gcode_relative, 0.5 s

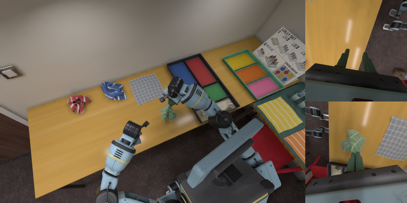R 626 -3 1034, 0 0 -100, 90 43 0, 2. L 510 295 1012, 9 0 -100, -100 0 -9, 40. Base. Camera 259 326 1943, 41 -22 -89, -40 -91 4

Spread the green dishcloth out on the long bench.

T1 G91 G1 X0.0 Y0.0 Z0.0 A0.0 B0.0 C0.0 S0.0
